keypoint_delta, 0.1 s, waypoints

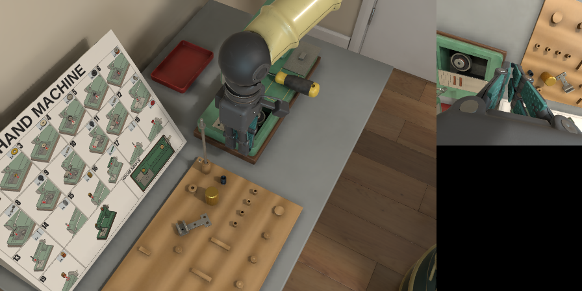R 38 752 534, -1 100 0, -51 0 -86, 8. Base. Camera 840, -1 82 57, 100 1 0

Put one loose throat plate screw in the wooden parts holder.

R512509460498500493506500505 B500500499
